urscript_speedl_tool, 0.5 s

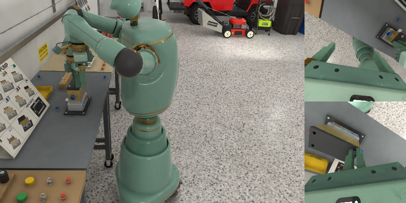R -350 561 1152, 0 100 0, 67 -1 -74, 9. L -269 445 968, 0 100 0, -30 0 95, 110. Base. Camera 1567, 2 49 87, 100 -4 0

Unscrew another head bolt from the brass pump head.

speedl(in_tool([0.000, 0.000, 0.001, 0.00, 0.00, -0.32]), a=5) # right
rq_move(200) # right
speedl(in_tool([0.000, 0.000, 0.000, 0.00, 0.00, 0.00]), a=5) # left
rq_move(0) # left
set_base([0.000, 0.000, 0.000])
